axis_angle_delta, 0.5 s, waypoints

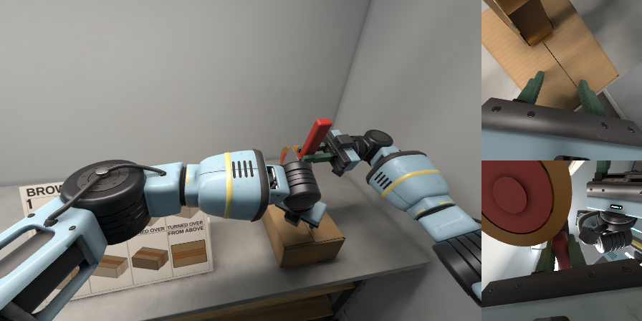R 598 -167 1101, -20 98 0, -93 -19 -31, 22. L 528 -166 936, 35 -27 -90, -62 -79 0, 60. Base. Head 0 34. Camera 188 0 1361, 83 0 -56, 0 -100 0

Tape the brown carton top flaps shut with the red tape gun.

right position: 0.0 0.0 -0.1; rotation: 0.77 -0.64 0.08 0.1; gripper: 0.0
left position: 0.8 3.3 -0.1; rotation: -0.03 -0.03 -1.00 18.8; gripper: 6.5
base: 0.0 0.0 0.0
head: 0.0 0.1
